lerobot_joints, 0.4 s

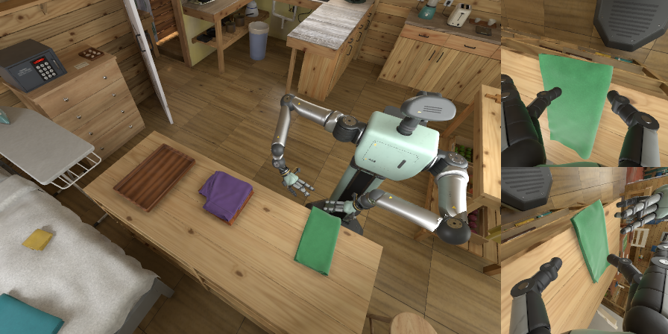R joints 89 105 -120 122 -39 30 29, 318 -315 122, 17 76 -62, 14 61 78, 71, tips 0 -45 145, 23 103 129, 0 43 147, -23 102 129. L joints 95 8 -116 127 -51 -20 117, 309 -66 91, 4 -30 -95, -10 95 -31, 71, tips 0 45 145, 23 -102 129, 0 -44 146, -23 -101 130. Torso joints 790. Base. Camera 1085 -239 1312, -53 -29 -80, -50 87 2
{"right_j1.pos": 88.9, "right_j2.pos": 104.5, "right_j3.pos": -120.4, "right_j4.pos": 121.7, "right_j5.pos": -38.8, "right_j6.pos": 30.5, "right_j7.pos": 29.3, "right_grip.pos": 56, "right_thumb_x.pos": 0.0, "right_thumb_y.pos": -45.0, "right_thumb_z.pos": 145.2, "right_index_x.pos": 23.0, "right_index_y.pos": 102.5, "right_index_z.pos": 129.3, "right_middle_x.pos": 0.0, "right_middle_y.pos": 43.2, "right_middle_z.pos": 146.9, "right_ring_x.pos": -23.0, "right_ring_y.pos": 102.3, "right_ring_z.pos": 129.1, "left_j1.pos": 94.8, "left_j2.pos": 8.3, "left_j3.pos": -115.5, "left_j4.pos": 126.6, "left_j5.pos": -51.1, "left_j6.pos": -19.9, "left_j7.pos": 117.0, "left_grip.pos": 56, "left_thumb_x.pos": 0.0, "left_thumb_y.pos": 45.3, "left_thumb_z.pos": 144.8, "left_index_x.pos": 23.0, "left_index_y.pos": -102.4, "left_index_z.pos": 129.4, "left_middle_x.pos": 0.0, "left_middle_y.pos": -43.5, "left_middle_z.pos": 146.4, "left_ring_x.pos": -23.0, "left_ring_y.pos": -101.3, "left_ring_z.pos": 130.4, "t1.pos": 790.4, "forward.pos": 0.0, "left.pos": 0.0, "turn_left.pos": 0.0}

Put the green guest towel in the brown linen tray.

{"right_j1.pos": 82.5, "right_j2.pos": 102.2, "right_j3.pos": -127.7, "right_j4.pos": 120.4, "right_j5.pos": -24.5, "right_j6.pos": 31.4, "right_j7.pos": 27.5, "right_grip.pos": 57, "right_thumb_x.pos": 0.0, "right_thumb_y.pos": -45.4, "right_thumb_z.pos": 145.2, "right_index_x.pos": 23.0, "right_index_y.pos": 102.6, "right_index_z.pos": 129.5, "right_middle_x.pos": 0.0, "right_middle_y.pos": 43.6, "right_middle_z.pos": 146.9, "right_ring_x.pos": -23.0, "right_ring_y.pos": 102.4, "right_ring_z.pos": 129.0, "left_j1.pos": 85.4, "left_j2.pos": 28.9, "left_j3.pos": -121.8, "left_j4.pos": 135.4, "left_j5.pos": -31.0, "left_j6.pos": -34.4, "left_j7.pos": 92.9, "left_grip.pos": 57, "left_thumb_x.pos": 0.0, "left_thumb_y.pos": 45.5, "left_thumb_z.pos": 144.8, "left_index_x.pos": 23.0, "left_index_y.pos": -102.5, "left_index_z.pos": 129.3, "left_middle_x.pos": 0.0, "left_middle_y.pos": -43.5, "left_middle_z.pos": 146.4, "left_ring_x.pos": -23.0, "left_ring_y.pos": -102.4, "left_ring_z.pos": 129.4, "t1.pos": 794.4, "forward.pos": 0.0, "left.pos": -0.2, "turn_left.pos": 0.0}
